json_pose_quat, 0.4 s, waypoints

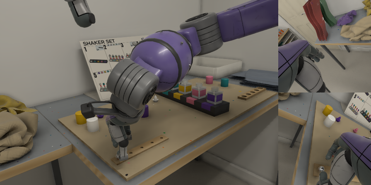R 500 89 29, 0 0 -100, 70 -71 0, 18, tips 17 24 106, 17 70 108, 6 44 74, -10 40 66. L 431 329 331, 0 1 -100, -94 -34 0, 96, tips 15 12 123, 21 -106 124, 4 -106 125, -13 -107 122. Base. Camera 247 464 318, 43 -85 -30, -90 -44 -5
{"right": {"position": [0.500, 0.089, 0.029], "rotation": [0.001, -0.925, -0.380, -0.001], "gripper": 0.018, "thumb": [0.017, 0.024, 0.106], "index": [0.017, 0.070, 0.108], "middle": [0.006, 0.044, 0.074], "ring": [-0.010, 0.040, 0.066]}, "left": {"position": [0.431, 0.329, 0.331], "rotation": [0.003, -0.817, 0.576, 0.001], "gripper": 0.096, "thumb": [0.015, 0.012, 0.123], "index": [0.021, -0.106, 0.124], "middle": [0.004, -0.106, 0.125], "ring": [-0.013, -0.107, 0.122]}, "base": [0.000, 0.000, 0.000]}

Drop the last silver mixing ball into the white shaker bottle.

{"right": {"position": [0.498, 0.089, 0.010], "gripper": 0.015, "thumb": [0.017, 0.026, 0.106], "index": [0.017, 0.068, 0.108], "middle": [0.006, 0.044, 0.075], "ring": [-0.010, 0.039, 0.066]}}
